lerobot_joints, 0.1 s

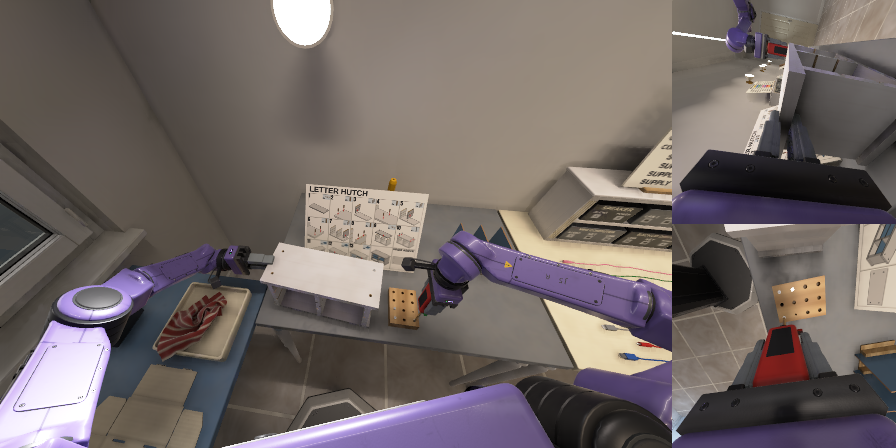R joints 111 92 56 142 50 98 -51, 323 -296 190, 0 1 -100, 95 -31 0, 46. L joints 76 28 50 48 61 -108 -7, 531 119 164, -24 -97 0, 0 0 -100, 16. Torso joints 842. Base. Head -10 48. Camera 127 -14 756, 66 -12 -74, -17 -98 0
{"right_j1.pos": 110.6, "right_j2.pos": 91.9, "right_j3.pos": 56.4, "right_j4.pos": 141.7, "right_j5.pos": 49.6, "right_j6.pos": 98.2, "right_j7.pos": -51.2, "right_grip.pos": 49, "left_j1.pos": 76.5, "left_j2.pos": 28.0, "left_j3.pos": 50.1, "left_j4.pos": 48.3, "left_j5.pos": 60.9, "left_j6.pos": -108.5, "left_j7.pos": -7.0, "left_grip.pos": 17, "t1.pos": 841.9, "forward.pos": 0.0, "left.pos": 0.0, "turn_left.pos": 0.0, "pan.pos": -10.1, "tilt.pos": 48.1}

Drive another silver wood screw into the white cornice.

{"right_j1.pos": 110.6, "right_j2.pos": 91.4, "right_j3.pos": 56.4, "right_j4.pos": 141.5, "right_j5.pos": 49.8, "right_j6.pos": 98.0, "right_j7.pos": -51.0, "right_grip.pos": 38, "left_j1.pos": 76.2, "left_j2.pos": 27.8, "left_j3.pos": 50.1, "left_j4.pos": 47.8, "left_j5.pos": 60.9, "left_j6.pos": -108.7, "left_j7.pos": -6.8, "left_grip.pos": 0, "t1.pos": 841.9, "forward.pos": 0.0, "left.pos": 0.0, "turn_left.pos": 0.0, "pan.pos": -10.0, "tilt.pos": 48.1}
